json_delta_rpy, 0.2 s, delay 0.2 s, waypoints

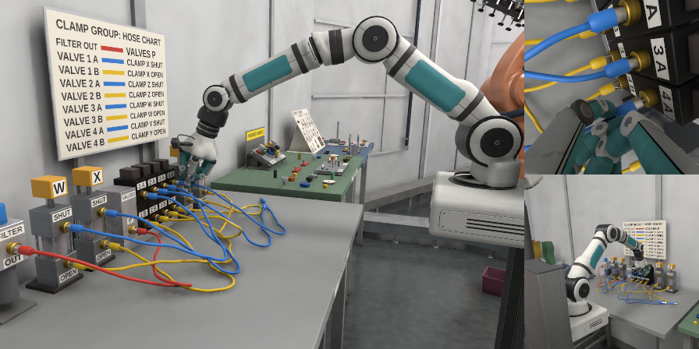R 790 179 129, 36 8 -93, 40 -91 7, 14, tips 0 -7 146, -20 6 93, 17 23 147, -5 9 147, 13 4 124. Base. Camera 160 1069 393, 40 -89 -22, -91 -41 1

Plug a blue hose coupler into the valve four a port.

{"arm": {"position": {"x": 6.3, "y": 0.1, "z": 2.9}, "rotation": {"roll": 0.1, "pitch": -0.5, "yaw": 0.0}, "thumb": {"thumb_x": 0.0, "thumb_y": 15.9, "thumb_z": -11.1}, "index": {"index_x": 0.0, "index_y": 0.5, "index_z": 0.8}, "middle": {"middle_x": -0.1, "middle_y": 0.0, "middle_z": 0.0}, "ring": {"ring_x": 9.3, "ring_y": -14.5, "ring_z": -10.1}, "little": {"little_x": 0.5, "little_y": 0.7, "little_z": -1.5}}, "base": {"forward": 0.1, "left": 0.2, "turn_left": 0.0}}
